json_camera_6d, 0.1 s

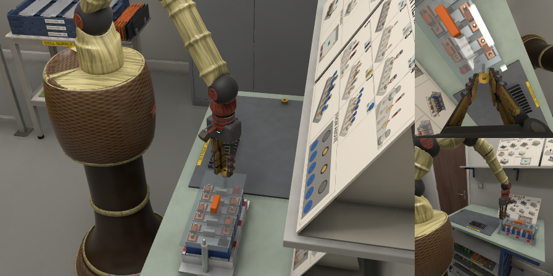R 52 91 1536, 4 80 60, -76 -37 54, 25. Base. Camera 1136, -4 -80 -59
{"arm": {"position": [0.052, 0.091, 1.536], "rotation": [-0.650, 0.472, -0.596, -0.759, -0.365, 0.539], "gripper": 0.025}, "base": [0.000, 0.000, 0.000]}

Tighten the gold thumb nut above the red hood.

{"arm": {"position": [0.054, 0.091, 1.536], "rotation": [-0.930, 0.246, -0.273, -0.365, -0.541, 0.758], "gripper": 0.015}, "base": [0.000, 0.000, 0.000]}
